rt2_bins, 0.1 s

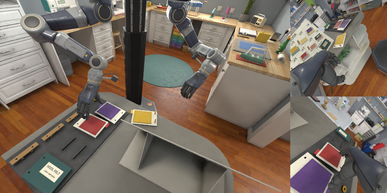R 422 -292 69, 1 0 -100, 82 -58 1, 96, tips 15 -12 123, 21 106 124, 4 106 125, -13 107 122, -28 104 102. L 404 230 105, 0 0 -100, -37 93 0, 41, tips 15 -19 124, 21 -75 125, 4 -74 125, -12 -75 121, -28 -76 109. Base. Camera 901 -167 597, -70 20 -69, 21 97 7

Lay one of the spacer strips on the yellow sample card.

0 125 110 127 128 128 122 1 128 128 128 128 128 128 128 128 128 128 128 128 128 128 128 128 128 128 128 128 128 148 128 128 128 128 128 128 128 128 128 128 128 128 128 128 128 128 128 128
